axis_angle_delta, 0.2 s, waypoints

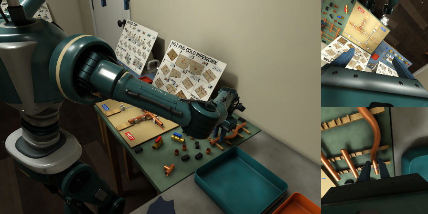R 425 -508 35, 0 0 -100, -40 -92 0, 24. L 417 1 511, 0 0 -100, 0 100 0, 110. Base. Camera -301 -658 683, 70 43 -58, 53 -85 1

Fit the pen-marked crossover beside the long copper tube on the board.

right position: 0.0 0.0 -0.7
left position: 0.0 0.0 0.0
base: 0.0 0.0 0.0
